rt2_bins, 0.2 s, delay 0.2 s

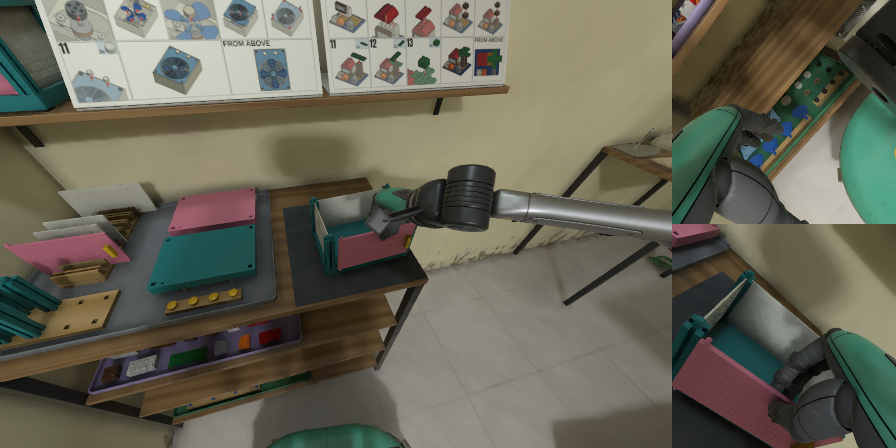R 468 -142 938, 14 2 -99, 96 24 14, 0, tips 15 38 124, 23 54 125, 7 53 126, -10 43 56, -22 42 51. L 68 249 468, 4 6 -100, -99 10 -3, 96, tips 15 12 123, 21 -106 124, 4 -106 125, -13 -107 122, -28 -104 102. Base. Head -6 36. Camera 149 -9 1281, 71 -9 -70, -11 -99 2

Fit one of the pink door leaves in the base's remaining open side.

0 130 128 127 128 128 130 255 128 128 128 128 128 128 128 128 128 128 128 128 128 128 128 128 128 128 128 128 128 0 128 128 128 128 128 128 128 128 128 128 128 128 128 128 128 128 128 128 128 128
